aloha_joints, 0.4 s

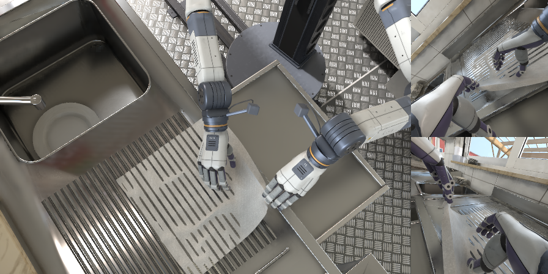R joints 81 -16 -91 38 -110 25 -136, 692 280 911, 8 50 -86, 87 38 30, 57, tips 14 4 123, 21 76 125, 4 77 125, -12 77 122, -27 78 109. L joints 65 62 -47 90 69 -74 14, 619 397 978, 0 0 -100, -99 14 0, 96, tips 15 12 123, 21 -105 124, 4 -106 125, -13 -107 122, -28 -103 103. Torso joints 628. Camera 964 425 2056, -26 -22 -94, -69 73 2
[1.135, 1.087, -0.823, 1.578, 1.211, -1.298, 0.236, 1.00, 0.015, 0.012, 0.123, 0.021, -0.105, 0.124, 0.004, -0.106, 0.125, -0.013, -0.107, 0.122, -0.028, -0.103, 0.103, 1.415, -0.274, -1.595, 0.656, -1.918, 0.436, -2.368, 0.59, 0.014, 0.004, 0.123, 0.021, 0.076, 0.125, 0.004, 0.077, 0.125, -0.012, 0.077, 0.122, -0.027, 0.078, 0.109, 0.628]

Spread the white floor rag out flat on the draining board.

[1.134, 1.087, -0.824, 1.579, 1.210, -1.297, 0.237, 1.00, 0.015, 0.012, 0.123, 0.021, -0.105, 0.124, 0.004, -0.107, 0.125, -0.012, -0.107, 0.122, -0.029, -0.104, 0.102, 1.499, -0.272, -1.630, 0.765, -2.074, 0.555, -2.071, 0.46, 0.015, 0.016, 0.125, 0.021, 0.076, 0.125, 0.004, 0.077, 0.125, -0.012, 0.077, 0.121, -0.027, 0.079, 0.109, 0.628]
